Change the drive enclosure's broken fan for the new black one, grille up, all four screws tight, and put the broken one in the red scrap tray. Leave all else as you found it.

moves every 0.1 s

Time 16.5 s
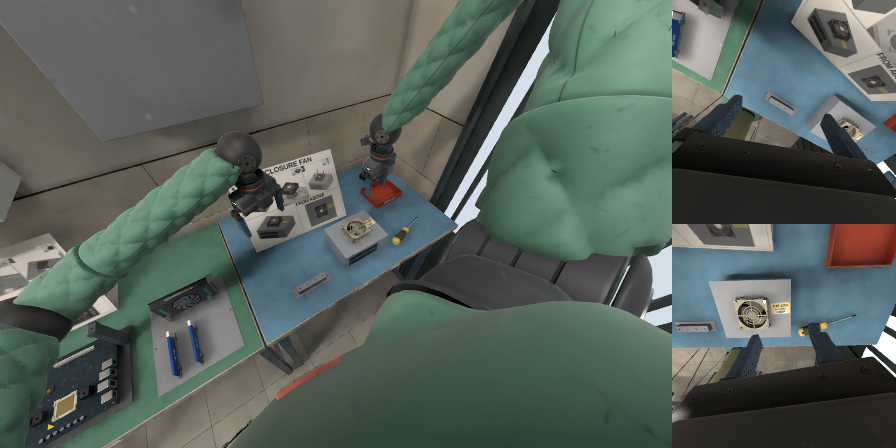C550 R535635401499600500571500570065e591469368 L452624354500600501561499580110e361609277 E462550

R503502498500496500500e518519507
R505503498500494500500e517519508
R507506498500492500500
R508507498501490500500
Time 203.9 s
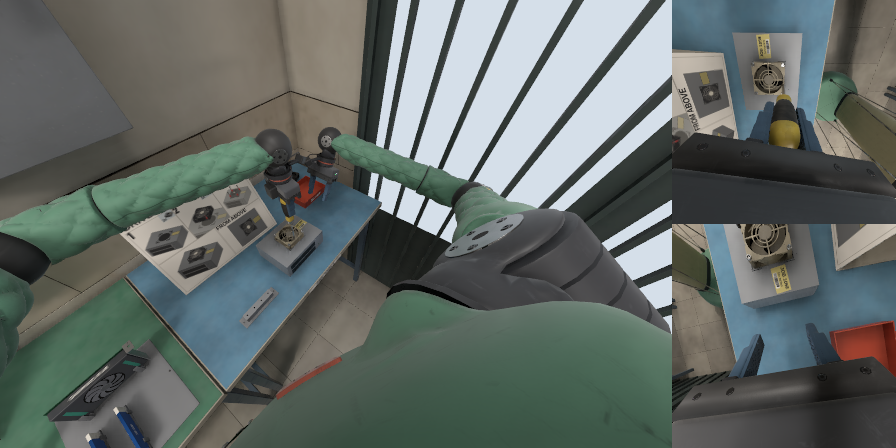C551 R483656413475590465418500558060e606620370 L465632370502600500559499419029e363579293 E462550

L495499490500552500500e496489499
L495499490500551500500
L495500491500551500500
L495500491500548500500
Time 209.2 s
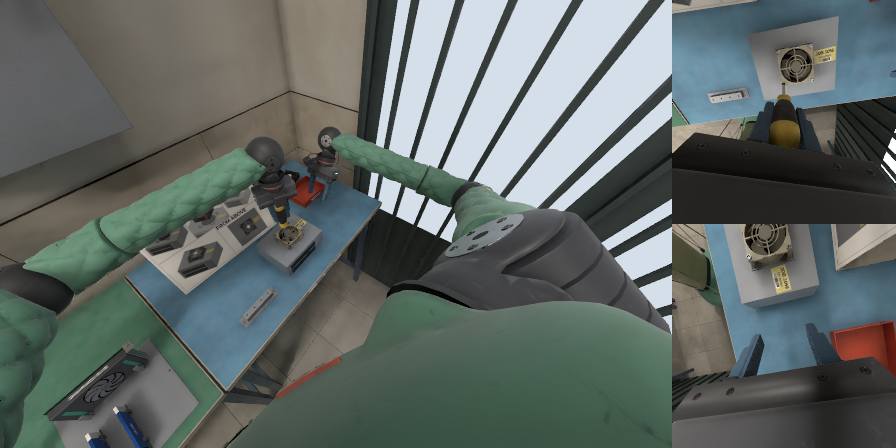C550 R483655413475590465418500558060e606620371 L459634366499600501581500559029e364598287 E462550

L500504498500463499500
L500503497501462499500
L500504497501465499500
L501504497501470499500
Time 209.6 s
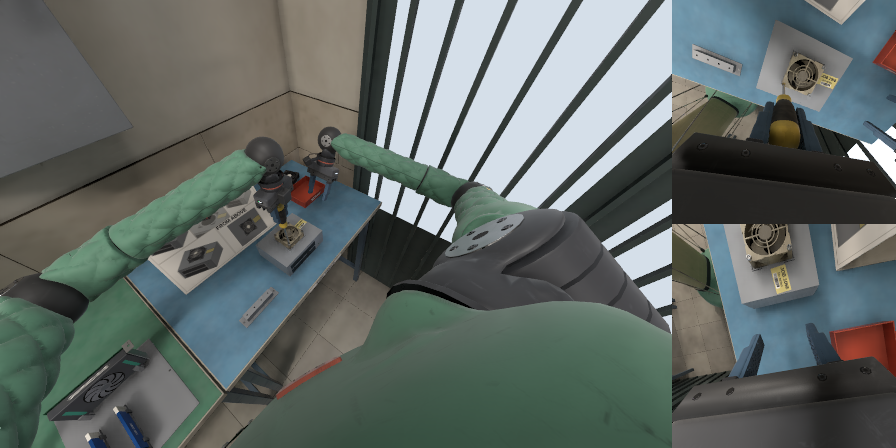C550 R483655413475590465418500558060e606620371 L459634366498600500540500592029e366605285 E462550

L501504497501479499500
hold
L500504499500497498500
hold
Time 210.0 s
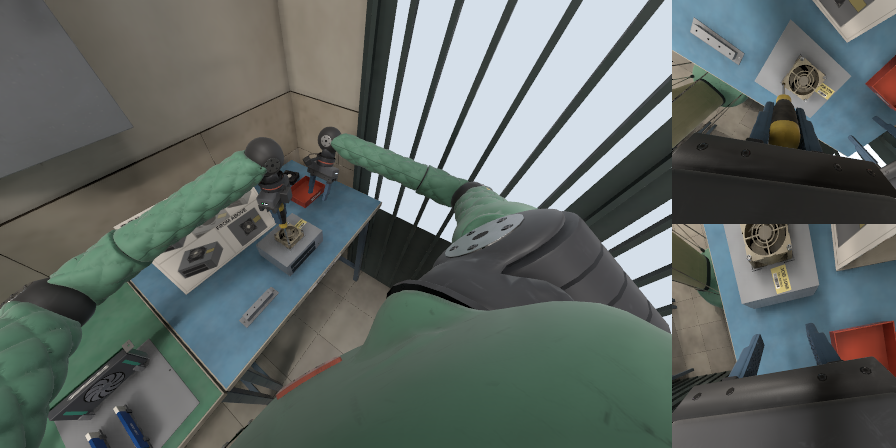C550 R483655414475590465418500558060e606620371 L459634366498600500522500597029e367608285 E462550

hold
hold
L499498498e499495502
L500497498e496489503
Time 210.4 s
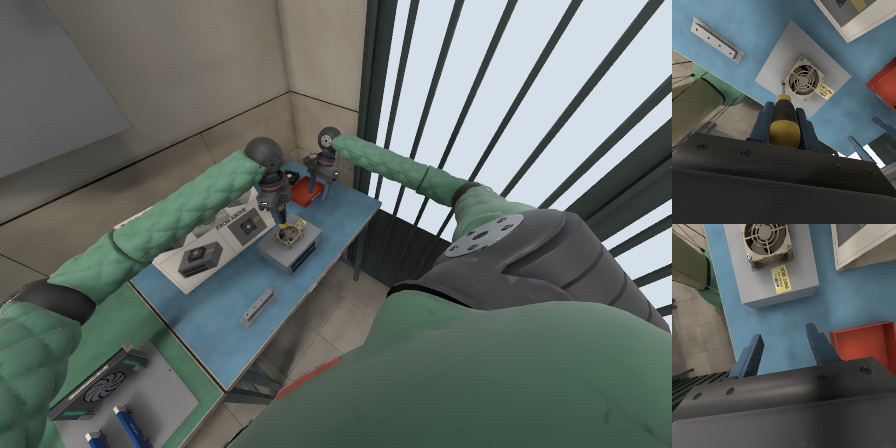C550 R483655413475590465418500558060e606620371 L458633366498600500522500598029e367607285 E462550

L501495499e496486505
L502493498501502500500e496482506
L501493498501511499500e491470507
L501497499500523500500e491468507
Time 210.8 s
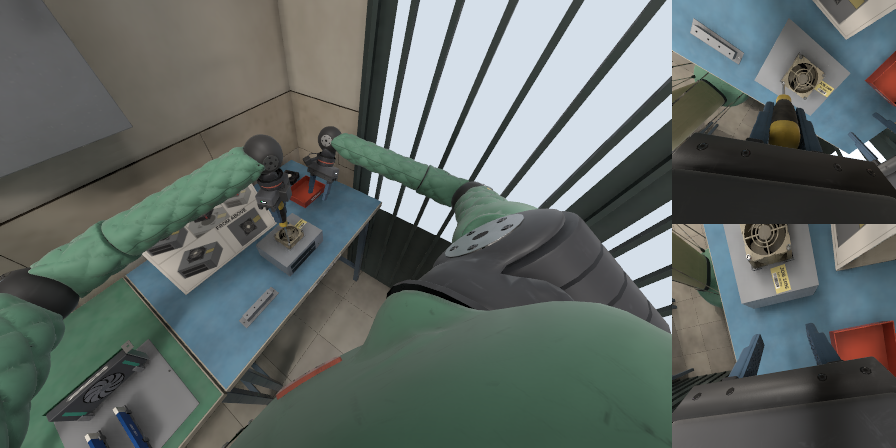C551 R483655413475590465418500558060e606620371 L459632366499600501528500596029e363598286 E462550

L501498500500537500500
L502498499500547500500e498482506
L500498499500551499500
L499498499500553499500
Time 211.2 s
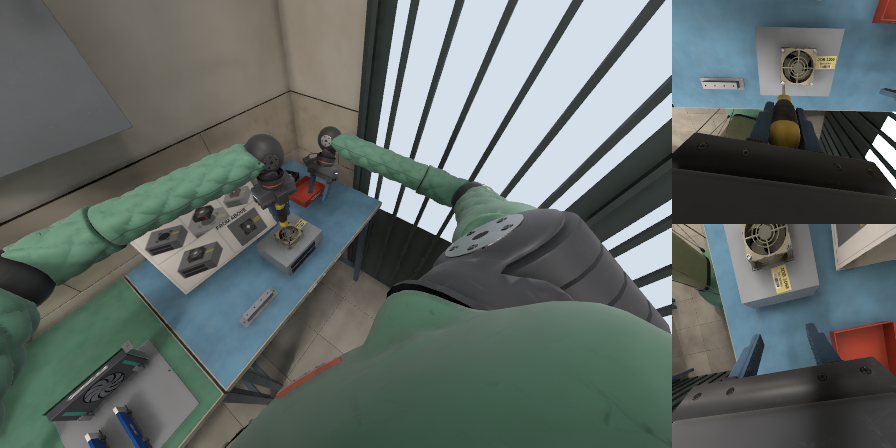C551 R483655413475590465418500558060e606620371 L460632366500600501580500560029e361589288 E462550

L501498498501553500500e499485505
L501498497501553500500
L501498498500552500500
L501499498500552500500
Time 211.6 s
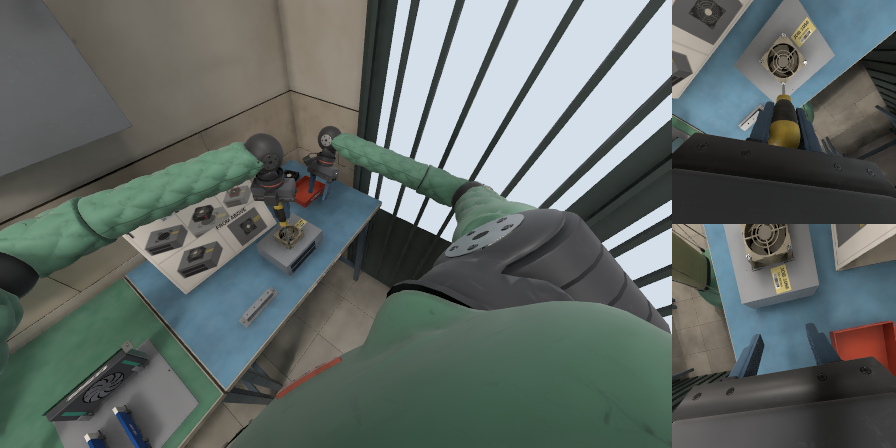C551 R483655413475590465418500558060e606620371 L460632366501600501599499486029e360582289 E462550

L502499498500553500500e502486505
L501498498500554500500
L500498496501553500500
L501499496501554500500
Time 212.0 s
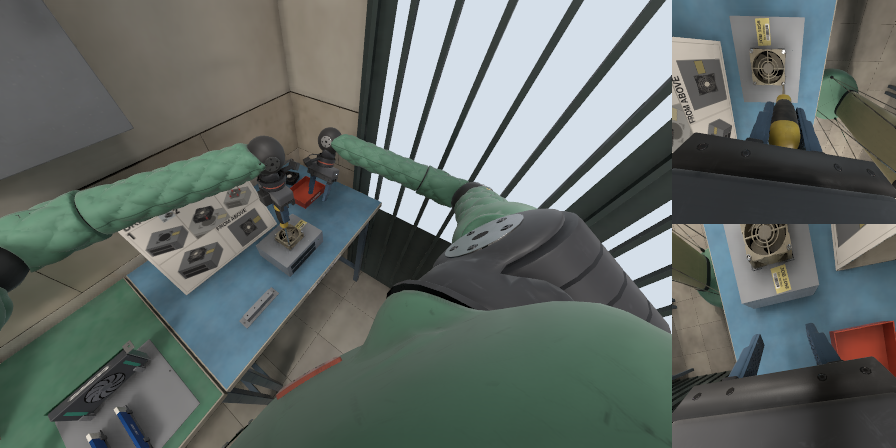C551 R483656413475590465418500558060e606620370 L461633365502600500559499420029e359578289 E462550

L500497498500552500500
L499498498500553500500e502489505
L500499497500553500500
L500498496501553500500
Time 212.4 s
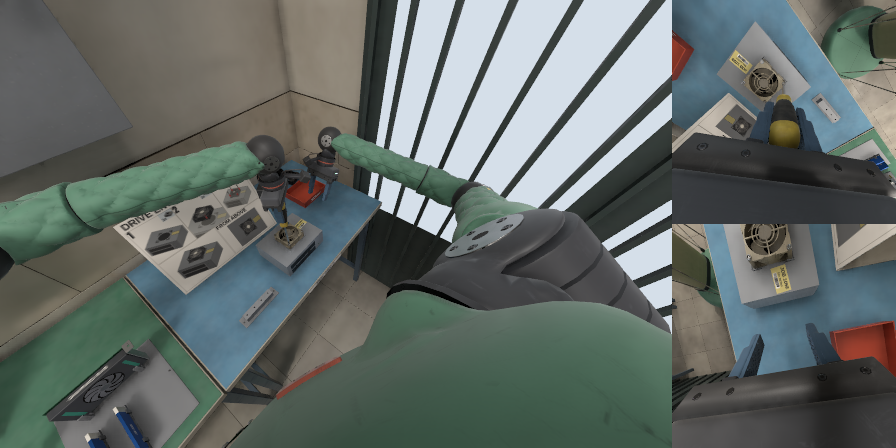C551 R483655413475590465418500558060e606620371 L461632365502600499486499401029e358572290 E462550

L500498497500553500500e502503501
L499498498500552500500
L499499498500553500500
L498499497501552500500
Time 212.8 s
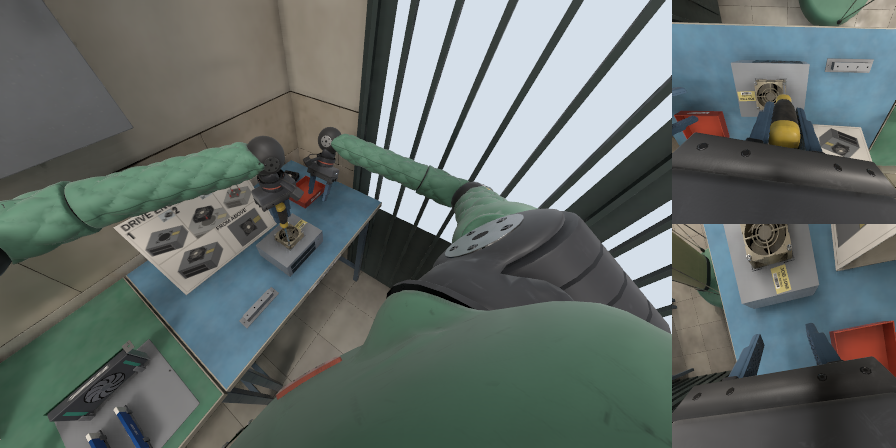C551 R483656413475590465418500558060e606620371 L460633364500600498420499440029e358571290 E462550

L497498498501552499500
L499497499500551500500
L499498499500542500500
L500498499500531500500e503495503
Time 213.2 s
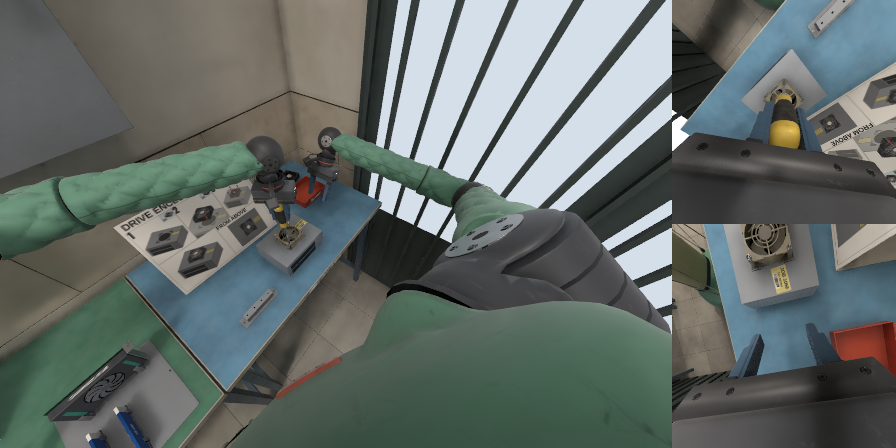C551 R483656413475590465418500558060e606620371 L460632364500600498400500508029e358568290 E462550

Re493504502 L499499499500516500500
L500498498
hold
hold
